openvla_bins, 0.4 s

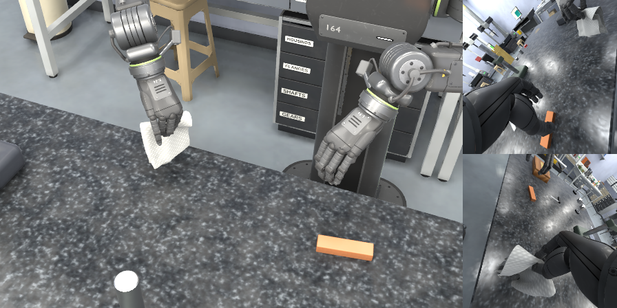R -120 -51 1071, -8 61 79, 54 69 -48, 0, tips 11 32 104, 19 42 105, 2 41 106, -11 38 102, -23 69 92. L 185 19 968, 1 72 69, 85 -37 37, 49, tips 13 -8 104, 18 -70 105, 3 -70 105, -10 -70 102, -23 -72 92. Camera 836, 0 -72 -70

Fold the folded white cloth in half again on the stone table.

128 128 128 128 128 129 0 128 128 128 128 128 128 128 128 128 128 128 128 128 128 128 128 128 128 128 128 128 156 128 128 128 128 128 128 128 128 128 128 128 128 128 128 128
